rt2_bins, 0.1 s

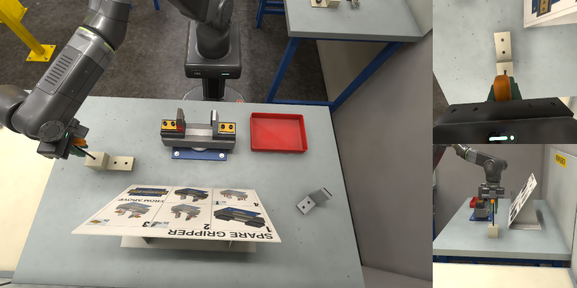R 612 -386 138, 0 0 -100, 100 -2 0, 17. Camera 830 10 719, -39 1 -92, -1 100 2

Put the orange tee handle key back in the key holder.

0 128 128 124 128 128 128 255
